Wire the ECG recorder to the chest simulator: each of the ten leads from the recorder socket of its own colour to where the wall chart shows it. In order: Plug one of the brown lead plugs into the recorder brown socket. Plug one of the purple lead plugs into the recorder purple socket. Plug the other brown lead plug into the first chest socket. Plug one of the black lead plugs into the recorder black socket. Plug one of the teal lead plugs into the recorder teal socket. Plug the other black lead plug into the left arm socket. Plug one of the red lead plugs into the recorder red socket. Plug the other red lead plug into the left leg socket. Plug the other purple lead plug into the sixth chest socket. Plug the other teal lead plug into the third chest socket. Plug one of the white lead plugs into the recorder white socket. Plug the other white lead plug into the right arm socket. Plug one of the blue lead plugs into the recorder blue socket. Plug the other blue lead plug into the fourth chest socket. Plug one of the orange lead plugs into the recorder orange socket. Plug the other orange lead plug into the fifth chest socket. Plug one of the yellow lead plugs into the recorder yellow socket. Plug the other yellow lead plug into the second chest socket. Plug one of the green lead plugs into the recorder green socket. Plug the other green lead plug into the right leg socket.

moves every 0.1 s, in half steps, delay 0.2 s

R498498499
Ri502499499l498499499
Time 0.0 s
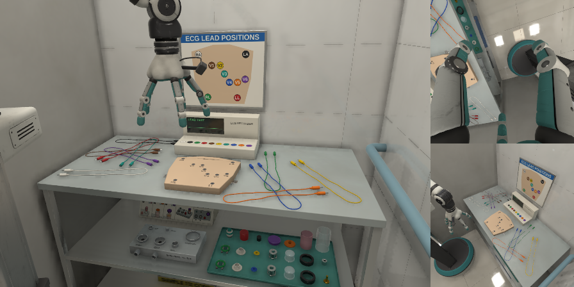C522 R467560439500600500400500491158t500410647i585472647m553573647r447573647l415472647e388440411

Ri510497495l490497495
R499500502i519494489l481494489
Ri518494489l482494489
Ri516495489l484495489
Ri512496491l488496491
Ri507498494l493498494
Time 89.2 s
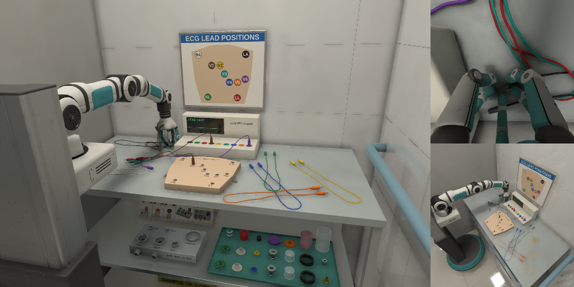C522 R433649623505600499468502595029t500479646i522493646m514519646r487518646l479493647e408558528

Rt500504501i496501501m498497501r503496500l499500500
Rt500504500i501500500m501501500r500500499
Rt500505500i501500500m501502500r499500500
Rt500506500
Rt500505500
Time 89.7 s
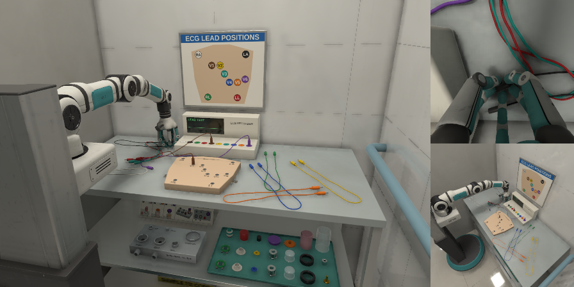C522 R433649623505600499468502595021t500485647i519494647m512517647r489515647l479493647e408558528

Rt500505500
Rt500506500
Rt500501499i499500500m500499500r501498499l502501499
Rt500504497i493502497m496494497r505493496l508503497
R501496496t500508494i488504494m492488493r509488492l513504493
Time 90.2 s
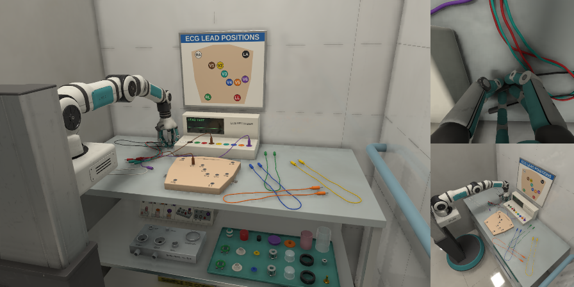C522 R433649623505600499468502595018t500491648i520494646m513518646r489516647l479493647e408558528

R501486493t500511493i486505492m491487492r510486491l515505492
R501478493t500510494i488505493m493489493r508487492l513505493
R498474493i492505495m497490495r504489494l508505495
R498476493t500503498i495504497m498492496r502496498l505501497
R498474496i494504497
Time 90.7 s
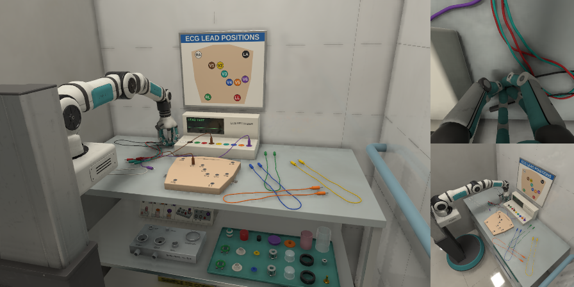C522 R433647623505600499468502595004t500496643i513494643m507516644r495508642l488497643e408552528

R501484496i494504496m498491496r502496497
R501492496t500504498l506501497
R501498496r502495497
Rt500504497m497491495
Rt500505497i493505495l507502496
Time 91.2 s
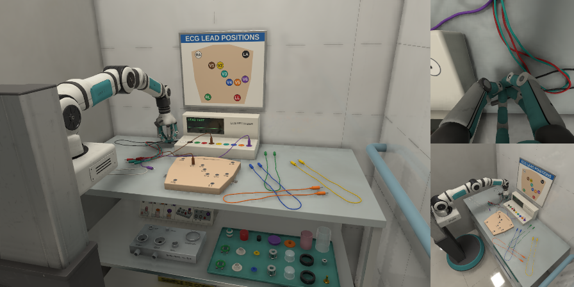C522 R433643622505600499468502595004t500496644i513494644m507515644r495508642l488496643e407549528

R496498489502512501500m497490495r503495497
R490498481500532503500
R485496474500548503500
R482498469502556504500
R481496467502560504500r503495496
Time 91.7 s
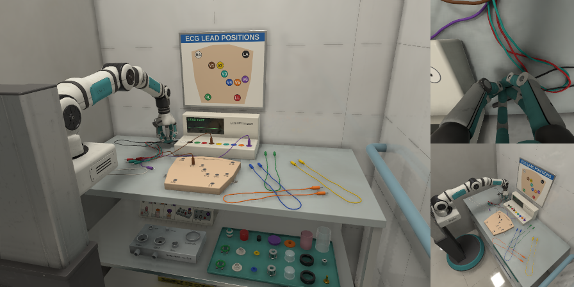C522 R431643620504600499483502599004t500496644i513494643m507515644r495508642l488497643e407544527

R481496467502560504500
R478498470503560503500
R477498472503560503500
R474498472502558501500
R470498474500558503500
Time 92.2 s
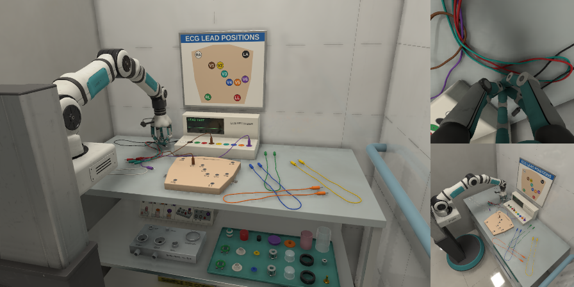C522 R426643612501600500538500593004t500496644i513494643m506515644r495508642l488497643e405532524

R464498474499560502500
R463496476500560500500
R464496477500560500500
R464496477500560500500
R464498480500558500500
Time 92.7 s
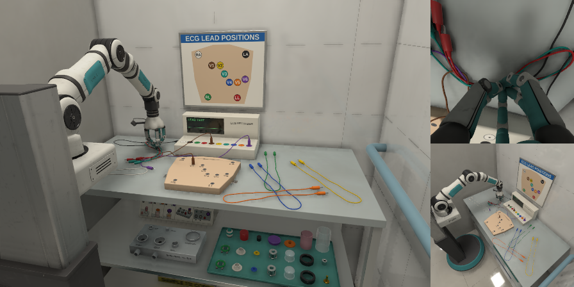C522 R417643606500600500581500559004t500496644i512494643m506515644r495508642l488497643e401524522

R467500483500556500500
R469500490500554500500
R470500495500550500500
R472502499502548501500
R473502503502546501500
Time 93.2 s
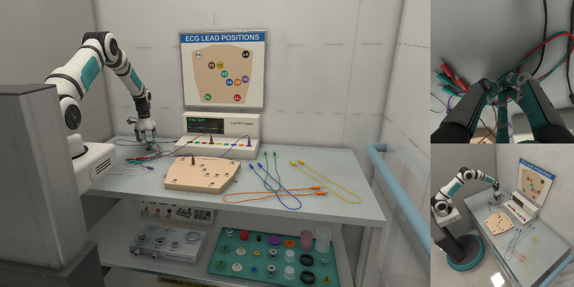C522 R407643602500600500599500511004t500496643i512494643m506515644r495508642l488497643e397520521

R474502506500544500500
R474502506500544500500
R474502506500544500500
R474502506500544500500
R478508505502540501500
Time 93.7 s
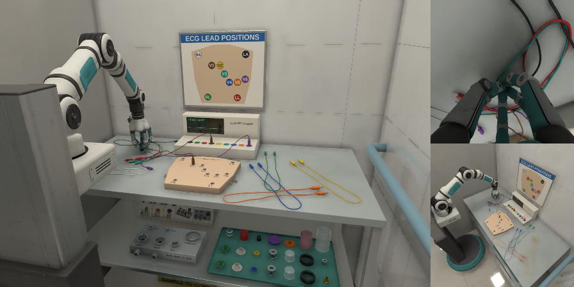C522 R400644604500600500595500469004t500496643i512494643m506515644r495508642l488497643e393522522

R483514504502530501500
R490518499500518500500
R496518499
R500514497
hold
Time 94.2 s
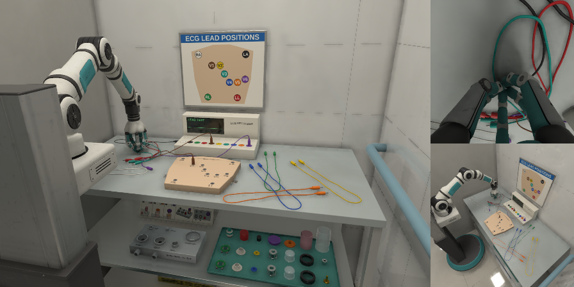C522 R395647606500600500583500444004t500496643i513493643m507515644r496508642l488497643e391525523

hold
hold
R501498498
hold
hold
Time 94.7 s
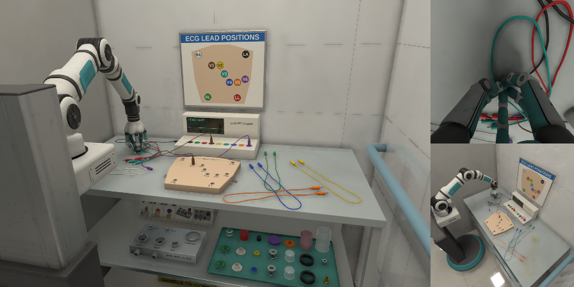C522 R395648606500600500583500444003t500497643i512494643m507515644r496508641l489497642e391525523

hold
R503498497
hold
hold
hold
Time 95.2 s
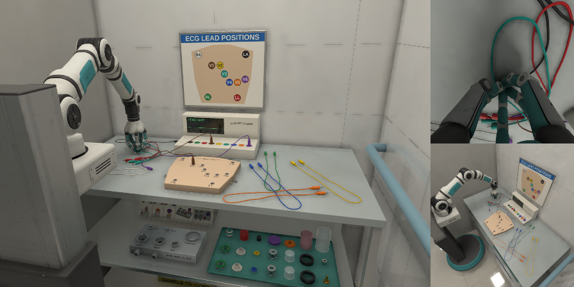C522 R395647606500600500583500444003t500497643i512494643m507515644r496508642l488497642e391525523

hold
R500498497t500501499i496504497m499493496r501497499l504500498
Rt500486502i507500501m505502499r493507502l493497501
R501498498t500474504i519496504m513512502r485518505l480493504
Rt500468504i523494504m515517503r483522505l477492504
Rt500477501
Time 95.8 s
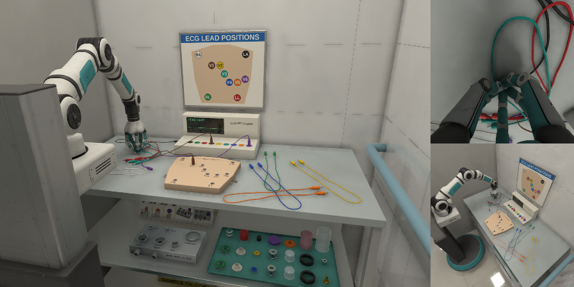C522 R395647606500600500583500444009t500491644i515494643m509514643r493510642l485495643e391525523

Rt500488500
Ri504499500
hold
R501496496
R500496494
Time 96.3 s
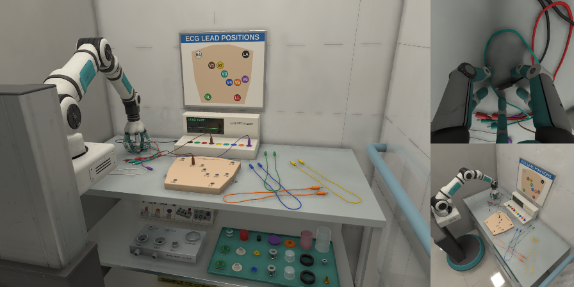C522 R395647606500600500583500444059t500462647i536488647m522531646r478530647l464488647e391525523

R500482494
R501458496
R503444497
R504448495
R503464497
